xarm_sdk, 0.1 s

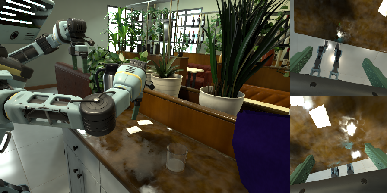R 536 -321 161, -5 20 -98, -26 -95 -18, 110. L 430 -38 325, 0 0 -100, 0 -100 0, 110. Camera 70 -921 476, 65 69 -31, 74 -68 4
right.set_servo_cartesian([536.2, -320.7, 161.2, -169.6, 5.5, -14.4])
right.set_gripper_position(850)
left.set_servo_cartesian([430.3, -37.8, 324.5, -180.0, 0.0, 0.0])
left.set_gripper_position(850)

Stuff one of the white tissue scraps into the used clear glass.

right.set_servo_cartesian([551.0, -306.2, 157.9, -174.0, 3.4, -13.7])
left.set_servo_cartesian([430.3, -37.9, 324.4, -180.0, 0.0, 0.0])
